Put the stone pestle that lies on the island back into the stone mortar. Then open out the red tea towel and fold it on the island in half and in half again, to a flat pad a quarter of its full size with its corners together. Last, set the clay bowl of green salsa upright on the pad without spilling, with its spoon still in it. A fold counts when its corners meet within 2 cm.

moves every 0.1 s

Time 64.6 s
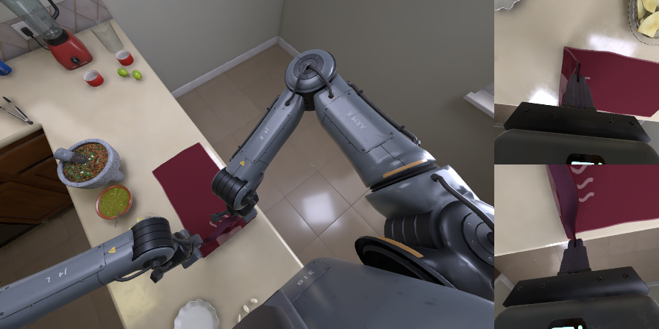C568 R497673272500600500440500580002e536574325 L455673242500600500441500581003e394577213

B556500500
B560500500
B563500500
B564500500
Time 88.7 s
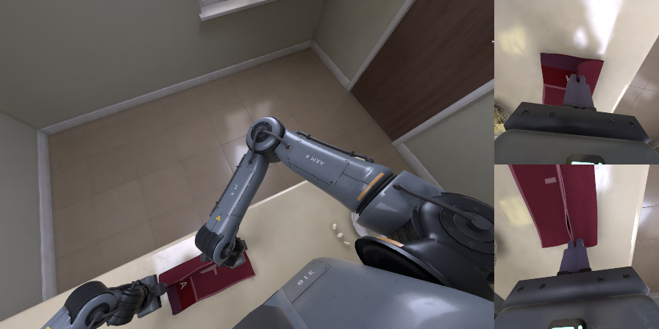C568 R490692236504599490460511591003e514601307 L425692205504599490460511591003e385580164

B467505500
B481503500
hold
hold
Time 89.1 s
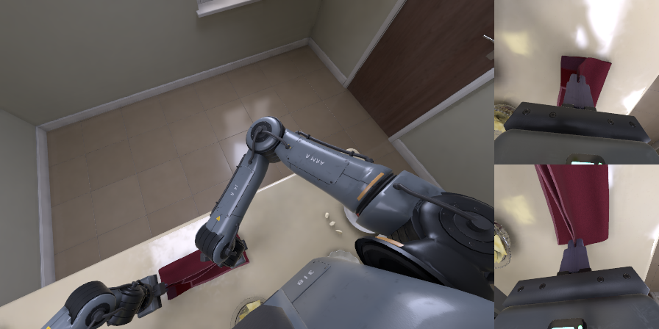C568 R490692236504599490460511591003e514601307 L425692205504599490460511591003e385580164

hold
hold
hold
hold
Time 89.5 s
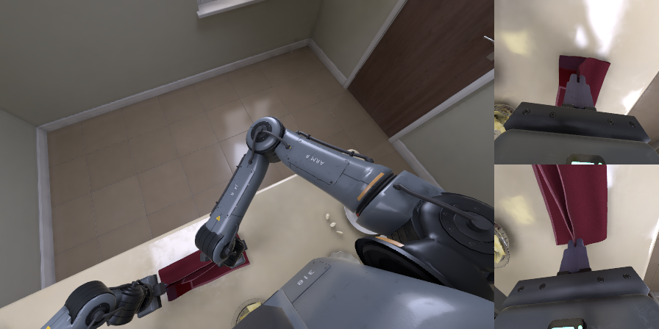C568 R490692236504599490460511591003e514601307 L425692205504599490460511591003e385580164

hold
hold
hold
hold
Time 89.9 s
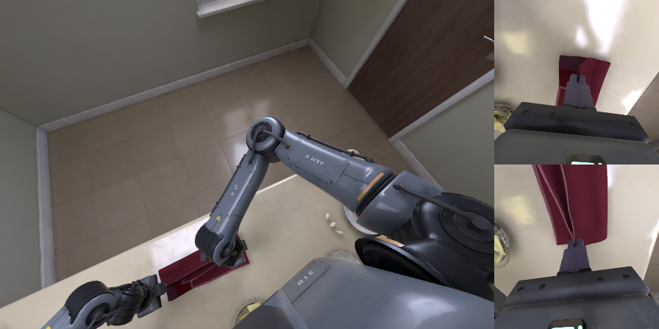C568 R490692236504599490460511591003e514601307 L425692205504599490460511591003e385580164

hold
R501503498503500501500e493498495 L500503499504500502500
R501506496505500502500e486496488 L502506497508500503500
R502509492508500503500e479495481 L504510494512500504500
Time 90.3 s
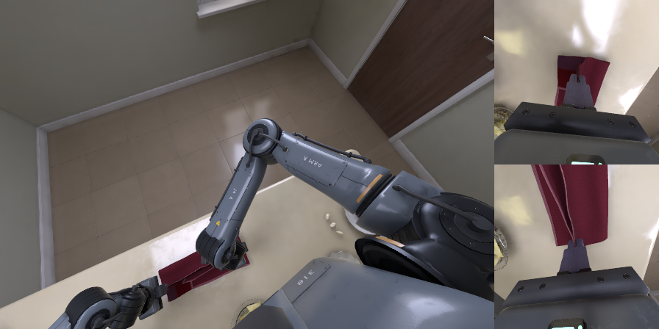C568 R490694235503600494460507591003e511600304 L425694205502600496460505592003e386581160

R502511492511500505500e477500473 L504513495516500506500e513504455
R503513491511500505500e480506470 L504513494517500507500e515504453
R503513491510500504500 L503512493516500507500e516501461
R502513493509500504500 L501512495515500506500e513501470
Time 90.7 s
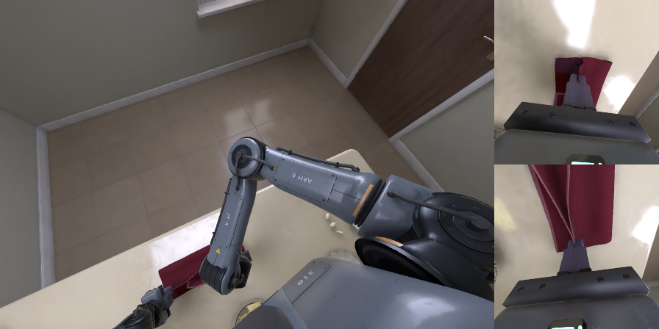C568 R491699231496599509460490591003e502602292 L427699202493598518461480590003e391582143

R502513493508500504500 L501512494513500506500e510506482
R503514493507500503500e497516477 L501513495511500506500e506512492
R503513494506500502500e500517481 L500514495510499505500e505515497
R502511496504500502500 L501512496508500503500e504514500
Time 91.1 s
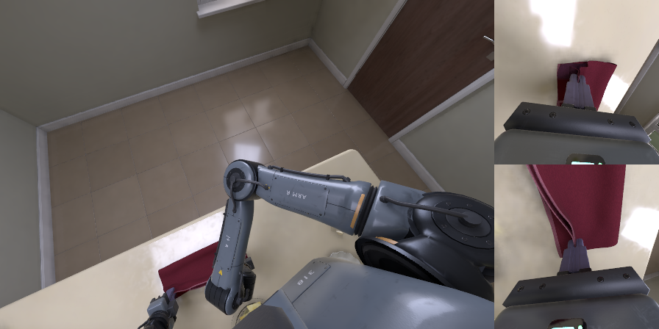C568 R492705228492598520461479590003e500608281 L427705200485593534463463585003e395586138

R501508497503500502500 L501508497506500502500e503511500
L500504499e502506500
R500503500 Le501502500
hold
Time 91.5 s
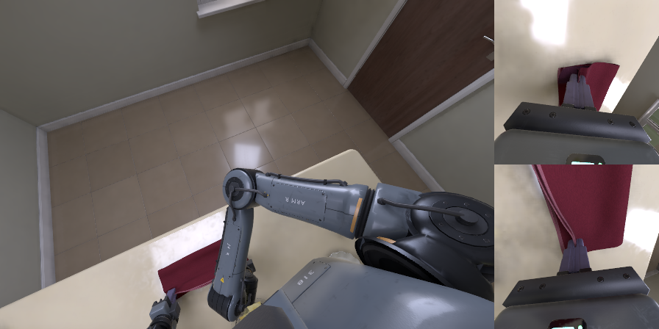C568 R493707227490597523461475589003e500610278 L427707199483591539463458583003e396589138

hold
hold
R500501501499500500517 L500501500500500500517
hold
hold
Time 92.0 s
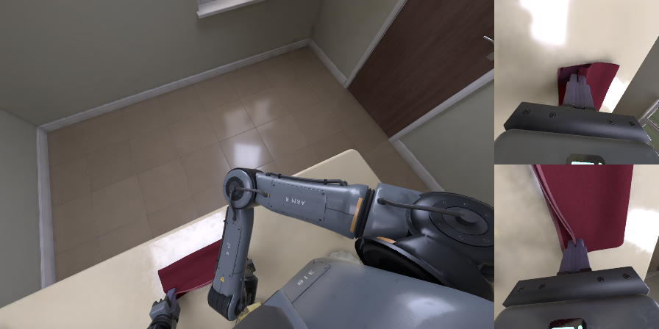C568 R493707227490597522461475589003e500610278 L427707199483590539463457583003e396589138

hold
L501501500
hold
R501499498499500499500 L501500499498500499500
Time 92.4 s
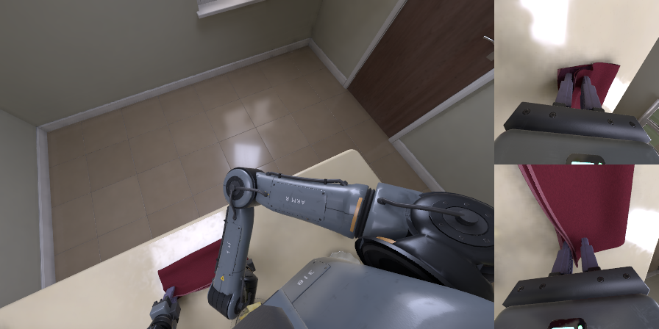C568 R493708228490597522461476589020e500610279 L427708199483591539463458583020e396589138

R502499496497500498500 L502500496495500498500
R503499493495500498505 L503500493491500496505
R505499489493500497500 L505500490487500494500
R506500487492500496506 L506499487485500493506
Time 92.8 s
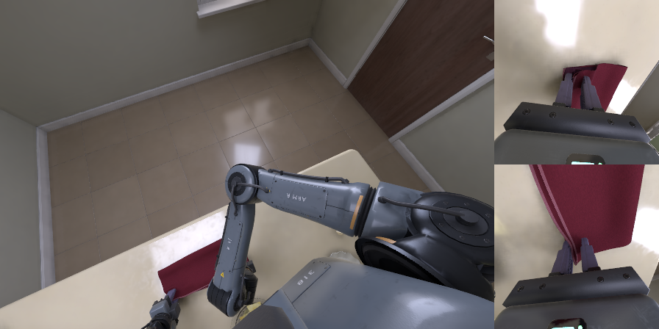C568 R494707224493599515461484590020e501610281 L429708196489596527461471587020e395586138

R506500485491500496500 L506500485484500493500
R507498485491500496500 L506498484484500494500
R507496487493500497500 L506495486486500494500
R505490490495500498500 L504489490490500496503
